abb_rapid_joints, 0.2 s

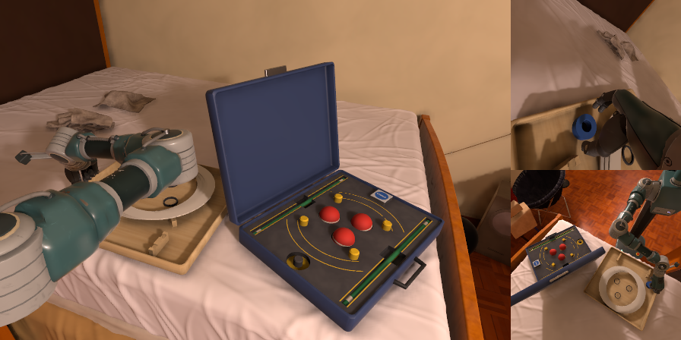R joints 84 21 -98 91 53 -57 60, 598 76 59, 0 0 -100, 92 40 0, 67, tips 15 6 124, 24 87 126, 6 87 126, -10 40 66, -21 39 59. Torso joints 577. Base. Camera -179 -452 648, 85 2 -53, 5 -100 4
MoveAbsJ [84.4,21.0,-98.4,90.8,52.6,-57.1,59.5], vmax, fine, tool0;
g_MoveTo 66.6;
Set_thumb [14.6,5.7,124.2];
Set_index [24.1,87.1,125.7];
Set_middle [6.3,87.5,125.7];
Set_ring [-9.7,40.1,66.1];
Set_little [-21.0,38.7,59.2];
Set_torso [577.3];
Set_base [0.0,0.0,0.0];

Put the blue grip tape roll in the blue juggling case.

MoveAbsJ [84.0,21.1,-98.4,90.8,52.0,-56.8,59.8], vmax, fine, tool0;
g_MoveTo 66.7;
Set_thumb [14.7,5.2,124.2];
Set_index [24.1,87.3,125.7];
Set_middle [6.3,87.6,125.8];
Set_ring [-9.8,40.2,66.2];
Set_little [-20.6,38.7,59.1];
Set_base [0.0,-0.1,0.0];
